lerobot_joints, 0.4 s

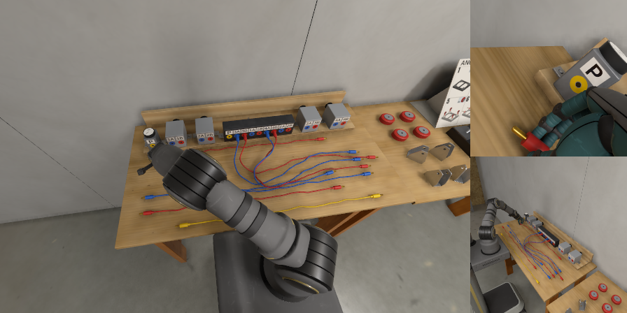R joints -58 54 -22 84 6 8 28, 501 372 863, 0 7 -100, 95 30 2, 11, tips 12 25 105, 20 48 106, 5 50 105. Torso joints 591. Base. Head -9 55. Camera 10 149 1553, 57 -9 -82, -15 -99 0
{"j1.pos": -58.3, "j2.pos": 54.3, "j3.pos": -22.1, "j4.pos": 84.3, "j5.pos": 6.1, "j6.pos": 8.4, "j7.pos": 28.5, "grip.pos": 14, "thumb_x.pos": 12.4, "thumb_y.pos": 25.3, "thumb_z.pos": 105.1, "index_x.pos": 20.4, "index_y.pos": 48.3, "index_z.pos": 105.6, "middle_x.pos": 5.4, "middle_y.pos": 50.0, "middle_z.pos": 105.5, "t1.pos": 591.5, "forward.pos": 0.0, "left.pos": 0.0, "turn_left.pos": 0.0, "pan.pos": -8.6, "tilt.pos": 54.9}

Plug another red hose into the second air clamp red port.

{"j1.pos": -69.4, "j2.pos": 53.6, "j3.pos": -35.7, "j4.pos": 84.5, "j5.pos": 9.7, "j6.pos": 17.7, "j7.pos": 40.9, "grip.pos": 0, "thumb_x.pos": 14.4, "thumb_y.pos": 42.3, "thumb_z.pos": 99.6, "index_x.pos": 18.5, "index_y.pos": 40.8, "index_z.pos": 103.3, "middle_x.pos": 4.5, "middle_y.pos": 43.4, "middle_z.pos": 103.0, "t1.pos": 591.4, "forward.pos": 0.2, "left.pos": 0.0, "turn_left.pos": 0.0, "pan.pos": -8.6, "tilt.pos": 54.9}
